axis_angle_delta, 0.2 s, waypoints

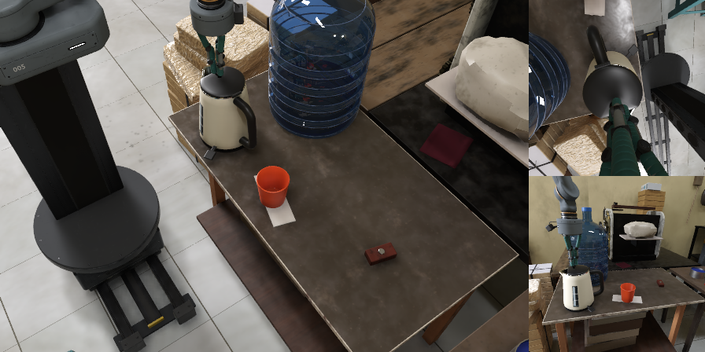R 248 405 237, 0 1 -100, 50 -87 -1, 6. Base. Camera 1161 -66 1138, -50 33 -80, 56 83 0

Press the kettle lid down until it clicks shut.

position: -0.1 -0.1 0.3; rotation: -0.81 0.10 0.58 0.9; gripper: 1.1
base: 0.0 0.0 0.0
